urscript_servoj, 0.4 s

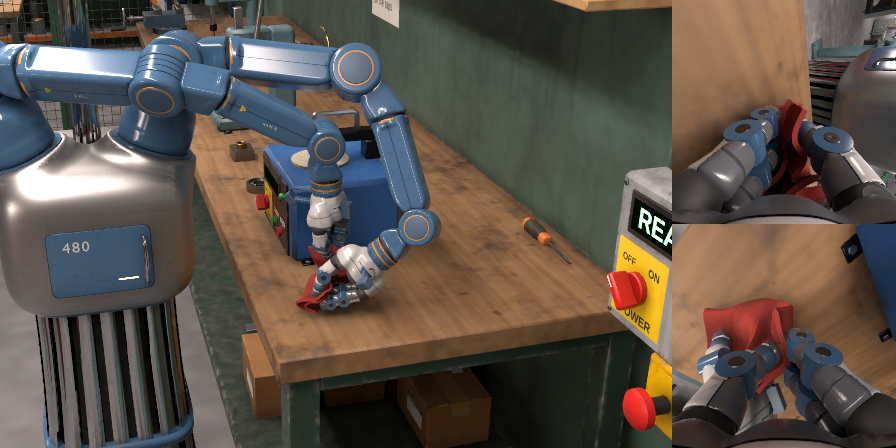R joints -63 103 24 41 -33 57 -52, 179 430 954, -7 7 -100, -73 68 10, 0, tips 0 -13 118, 15 8 120, -17 7 119. L joints 73 68 21 77 -16 72 28, 249 404 889, -21 -76 -62, -16 -60 79, 1, tips 0 13 118, 13 -11 121, -17 -10 120. Torso joints 362. Camera 1710 8 1682, -88 25 -40, 27 96 0
servoj([-1.1005, 1.7952, 0.4153, 0.7179, -0.5737, 1.0025, -0.9115]) # right
rq_move(255) # right
set_thumb([0.000, -0.013, 0.118]) # right
set_index([0.015, 0.008, 0.120]) # right
set_middle([-0.017, 0.007, 0.119]) # right
servoj([1.2746, 1.1911, 0.3721, 1.3380, -0.2838, 1.2486, 0.4925]) # left
rq_move(252) # left
set_thumb([0.000, 0.013, 0.118]) # left
set_index([0.013, -0.011, 0.121]) # left
set_middle([-0.017, -0.010, 0.120]) # left
set_torso([0.362])

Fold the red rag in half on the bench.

servoj([-1.0985, 1.7979, 0.4146, 0.7223, -0.5738, 0.9908, -0.9073]) # right
set_thumb([0.000, 0.002, 0.108]) # right
set_index([0.015, -0.003, 0.114]) # right
set_middle([-0.015, -0.003, 0.114]) # right
servoj([1.2753, 1.1927, 0.3729, 1.3384, -0.2853, 1.2496, 0.4859]) # left
rq_move(255) # left
set_thumb([0.000, -0.002, 0.109]) # left
set_index([0.015, 0.001, 0.115]) # left
set_middle([-0.015, 0.001, 0.115]) # left
